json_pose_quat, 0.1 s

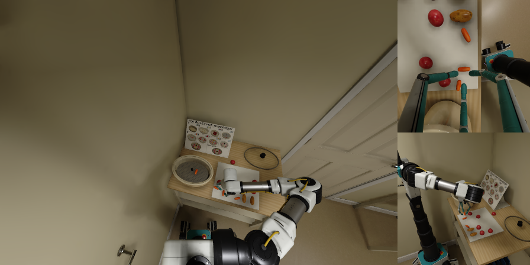R 359 -192 84, 0 0 -100, -67 74 0, 32, tips 0 -23 199, 19 11 200, -20 11 200. Base. Camera 48 -10 1196, 61 0 -79, 0 -100 0
{"arm": {"position": [0.359, -0.192, 0.084], "rotation": [0.002, 0.358, -0.934, 0.002], "gripper": 0.032, "thumb": [0.000, -0.023, 0.199], "index": [0.019, 0.011, 0.200], "middle": [-0.020, 0.011, 0.200]}, "base": [0.000, 0.000, 0.000]}

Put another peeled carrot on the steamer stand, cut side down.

{"arm": {"position": [0.353, -0.202, 0.050], "rotation": [-0.001, 0.384, -0.923, 0.000], "thumb": [0.000, -0.022, 0.199], "index": [0.019, 0.011, 0.199], "middle": [-0.019, 0.011, 0.200]}}
